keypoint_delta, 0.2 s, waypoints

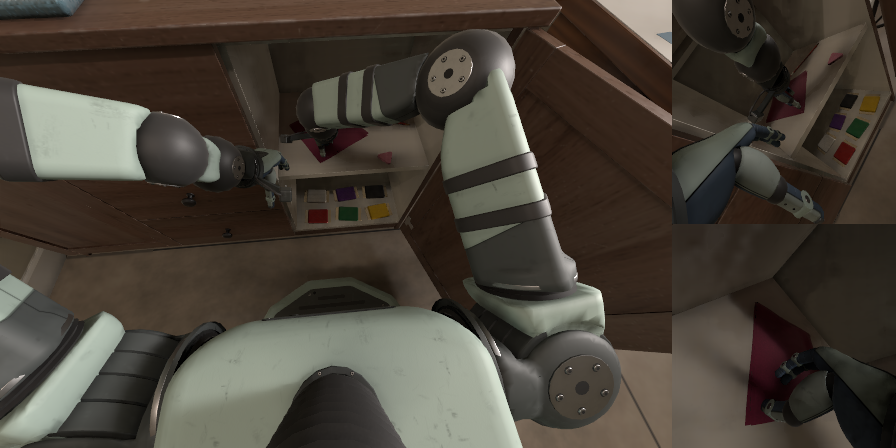R -35 498 477, 1 100 0, 6 0 100, 30, tips 13 18 104, 20 61 105, 5 61 105, -8 34 55. L -127 406 284, 0 100 0, -16 0 -99, 81, tips 13 11 103, 20 -89 104, 6 -89 106, -8 -34 55. Camera 947, 0 91 42, 100 0 0

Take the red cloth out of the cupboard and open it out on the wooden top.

R499500502501500505501500496t500501500i500499500m500498500r500500500 L500500500t500500501i500500500m500500500r500500500
